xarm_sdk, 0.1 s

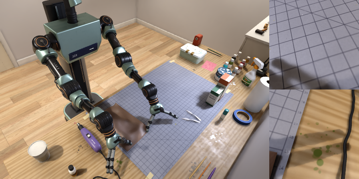R 805 -254 23, 60 -4 -80, 26 -94 24, 126, tips 0 -102 125, 12 102 128, -12 101 129. L 820 70 11, 67 -13 -73, -31 -94 -12, 126, tips 0 103 125, 12 -102 129, -12 -102 129. Camera 1114 -515 916, -49 52 -70, 70 71 4
right.set_servo_cartesian([805.2, -254.3, 22.8, 163.4, -33.9, 24.8])
right.set_gripper_position(850)
right.move_thumb(0.0, -101.7, 125.5)
right.move_index(11.5, 102.5, 128.4)
right.move_middle(-11.5, 101.3, 129.2)
left.set_servo_cartesian([819.6, 69.6, 10.6, -170.4, -42.4, -24.8])
left.set_gripper_position(850)
left.move_thumb(0.0, 102.6, 125.1)
left.move_index(11.5, -102.3, 128.6)
left.move_middle(-11.5, -101.5, 129.1)

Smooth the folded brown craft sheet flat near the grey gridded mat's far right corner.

right.set_servo_cartesian([806.4, -256.7, 19.5, 162.5, -33.5, 25.3])
right.move_thumb(0.0, -101.7, 126.5)
right.move_index(11.5, 101.6, 128.5)
right.move_middle(-11.5, 101.9, 128.4)
left.set_servo_cartesian([818.3, 70.4, 1.0, -167.7, -41.6, -26.4])
left.move_thumb(0.0, 99.6, 127.4)
left.move_index(11.5, -102.6, 128.4)
left.move_middle(-11.5, -102.4, 128.2)
